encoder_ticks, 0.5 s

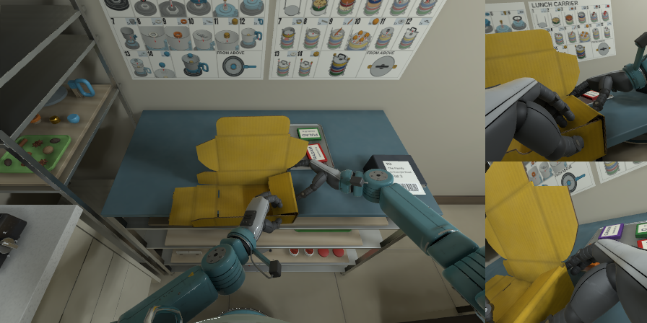R joints 29 30 -37 58 122 -50 -27, 488 -144 45, -22 87 -44, 97 25 0, 85, tips 15 -3 124, 21 97 126, 4 96 125. L joints 5 9 -55 99 -43 -33 89, 382 -91 62, 34 -60 -72, -91 -2 -41, 25, tips 15 -26 124, 21 -66 125, 4 -67 125. Torso joints 391. Base. Head 0 52. Camera 117 0 621, 62 0 -79, 0 -100 0
2380,2388,1625,2705,3437,1481,1739,85,15,-3,124,21,97,126,4,96,125,2100,2151,1422,3176,1560,1672,3060,25,15,-26,124,21,-66,125,4,-67,125,391,0,0,2048,2048,2640

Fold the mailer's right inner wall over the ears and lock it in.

2365,2410,1599,2750,3458,1511,1743,85,15,-3,124,21,97,126,4,97,125,2101,2151,1422,3173,1559,1674,3061,24,15,-27,124,21,-66,125,4,-66,124,392,0,0,2048,2050,2640
